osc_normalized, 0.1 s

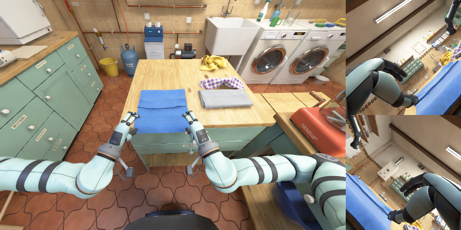R 480 -75 884, 80 26 -54, 51 16 84, 46, tips 13 10 105, 18 69 106, 3 69 106. L 482 118 886, 79 -29 -54, -51 18 -84, 44, tips 13 -12 105, 18 -68 106, 3 -68 105. Base. Head -3 34. Camera 219 -4 1243, 64 -4 -76, -5 -100 1

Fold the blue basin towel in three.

[-0.024, 0.002, -0.059, 0.000, 0.000, 0.000, -0.27, 0.000, 0.000, 0.000, 0.000, 0.000, 0.000, 0.000, 0.000, 0.000, -0.028, -0.003, -0.052, 0.000, 0.000, 0.000, -0.28, 0.000, 0.000, 0.000, 0.000, 0.000, 0.000, 0.000, 0.000, 0.000, 0.000, 0.000, 0.000, 0.000, 0.000]
